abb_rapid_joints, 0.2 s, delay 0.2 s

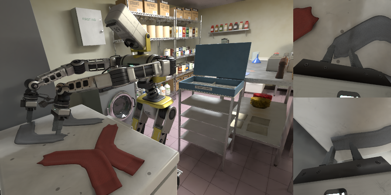R joints 93 27 -117 38 -74 58 15, 674 -333 894, 33 -5 -94, 9 100 -2, 45. L joints 89 -7 -103 50 76 -68 64, 602 -53 892, 40 2 -92, 3 -100 0, 45. Torso joints 389. Base. Camera 717 721 1266, -66 -67 -34, -70 71 -6
T_ROB_R: MoveAbsJ [93.3,27.2,-117.3,38.3,-73.8,58.2,15.4], vmax, fine, tool0;
T_ROB_R: g_MoveTo 45.4;
T_ROB_L: MoveAbsJ [89.1,-6.8,-103.2,49.8,76.2,-67.9,63.9], vmax, fine, tool0;
T_ROB_L: g_MoveTo 44.8;
Set_torso [388.8];
Set_base [0.0,0.0,0.0];

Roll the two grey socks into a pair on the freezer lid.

T_ROB_R: MoveAbsJ [90.3,23.1,-116.4,29.7,-72.5,58.4,16.5], vmax, fine, tool0;
T_ROB_L: MoveAbsJ [88.2,-8.4,-103.3,46.9,75.9,-67.2,62.8], vmax, fine, tool0;
T_ROB_L: g_MoveTo 54.7;
Set_base [-0.1,0.0,0.0];
